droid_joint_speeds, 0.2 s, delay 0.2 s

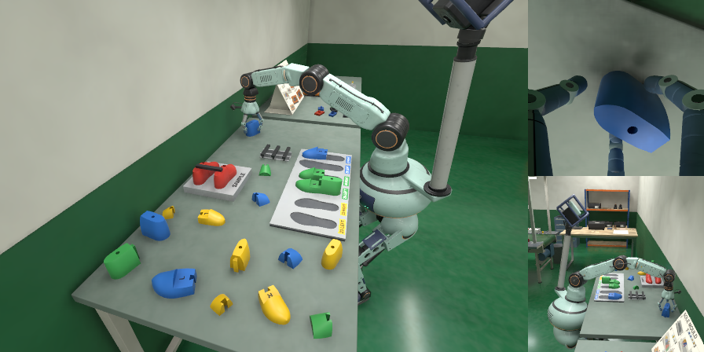R joints 53 50 47 11 75 84, 408 -527 39, 3 -2 -100, -75 -66 -1, 72, tips 0 -44 147, 38 22 147, -38 22 146. Torso joints 120. Base. Camera 755 798 598, -26 -80 -54, -95 31 -1

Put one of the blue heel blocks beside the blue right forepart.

[-0.01, 0.00, 0.02, 0.00, -0.03, 0.00, 0.49, 0.000, 0.000, 0.000, 0.000, 0.000, 0.000, 0.000, 0.000, 0.000, 0.000, 0.000, 0.000, 0.00]
